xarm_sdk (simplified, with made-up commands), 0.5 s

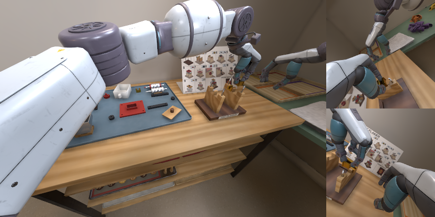R 705 -591 164, 9 4 -99, 99 10 10, 47, tips 21 25 153, 30 91 154, 6 92 154. L 720 -432 178, 0 -4 -100, -22 98 -4, 6, tips 22 -41 153, 24 -77 154, 9 -56 78. Camera 264 -10 398, 78 -8 -62, -11 -99 0
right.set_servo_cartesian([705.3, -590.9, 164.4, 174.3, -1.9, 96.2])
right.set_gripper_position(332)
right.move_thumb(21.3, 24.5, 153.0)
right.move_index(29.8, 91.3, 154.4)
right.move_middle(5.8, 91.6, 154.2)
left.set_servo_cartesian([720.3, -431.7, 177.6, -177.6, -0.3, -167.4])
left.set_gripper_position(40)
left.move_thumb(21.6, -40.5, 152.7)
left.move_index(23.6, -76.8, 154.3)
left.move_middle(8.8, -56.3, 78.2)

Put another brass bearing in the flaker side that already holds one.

right.set_servo_cartesian([705.1, -590.2, 166.1, 174.2, -1.9, 96.2])
right.set_gripper_position(331)
right.move_thumb(21.4, 23.8, 153.0)
right.move_middle(5.8, 90.9, 154.2)
left.set_servo_cartesian([719.4, -439.1, 152.4, -177.0, -0.1, -168.1])
left.set_gripper_position(0)
left.move_thumb(23.5, -54.0, 148.7)
left.move_index(25.6, -63.3, 150.3)
left.move_middle(8.8, -56.4, 78.2)
